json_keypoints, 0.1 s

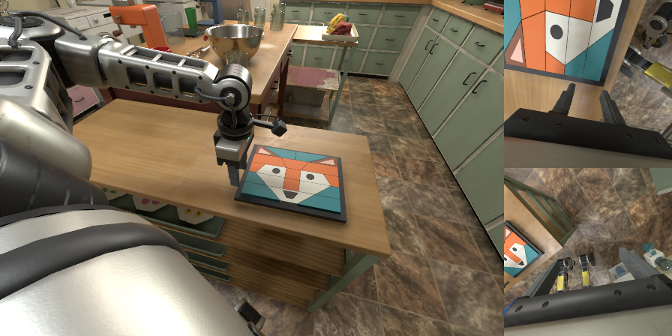R 479 -236 314, 0 0 -100, 0 -100 0, 110. L 338 281 81, 0 0 -100, -92 -40 0, 47. Base. Head 39 46. Camera 103 51 436, 54 44 -72, 63 -78 0
{"right": {"points": [478.9, -236.3, 434.5, 478.9, -171.3, 314.5, 479.0, -301.3, 314.5]}, "left": {"points": [337.9, 281.1, 200.8, 307.1, 268.1, 80.9, 368.3, 294.5, 80.8]}, "base": [0.0, 0.0, 0.000], "head": [0.679, 0.801]}

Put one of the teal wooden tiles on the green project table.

{"right": {"points": [479.0, -236.5, 434.3, 479.0, -171.5, 314.3, 479.0, -301.5, 314.3]}, "left": {"points": [334.2, 283.6, 189.9, 303.8, 269.6, 70.0, 364.1, 298.1, 69.9]}, "base": [-0.3, 0.0, 0.000], "head": [0.676, 0.800]}
